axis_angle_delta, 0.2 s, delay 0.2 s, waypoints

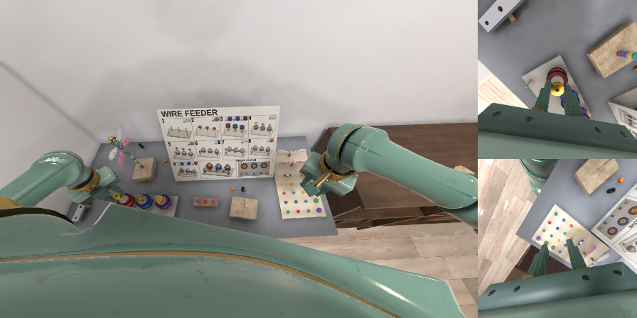R 318 -161 193, 0 0 -100, 42 91 0, 36. L 193 475 90, 0 0 -100, 85 -53 0, 24. Base. Head 12 59. Camera 107 14 639, 50 11 -86, 21 -98 0

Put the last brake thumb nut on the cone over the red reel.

right position: -0.1 0.0 0.0; rotation: -0.02 -0.02 -1.00 0.5; gripper: 3.5
left position: 0.0 -0.1 -0.1; rotation: 0.47 -0.73 0.49 0.1; gripper: 0.0
base: 0.0 0.0 -0.1
head: -0.1 0.0
